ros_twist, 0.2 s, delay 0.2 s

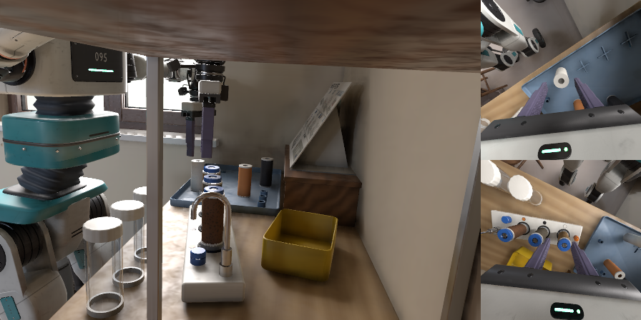R 427 7 212, -1 -1 -100, -37 93 0, 55. L 292 316 143, 0 0 -100, 30 95 0, 70. Base. Camera 707 -806 381, -23 95 -21, 97 24 5

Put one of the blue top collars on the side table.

right_twist: {linear: {x: 0.008, y: 0.013, z: -0.045}, angular: {x: 0.00, y: -0.02, z: -0.03}}
right_gripper: {position: 0.055}
left_twist: {linear: {x: 0.000, y: 0.000, z: 0.000}, angular: {x: 0.00, y: 0.00, z: 0.00}}
left_gripper: {position: 0.070}
cmd_vel: {linear: {x: 0.000, y: 0.000}, angular: {z: 0.00}}
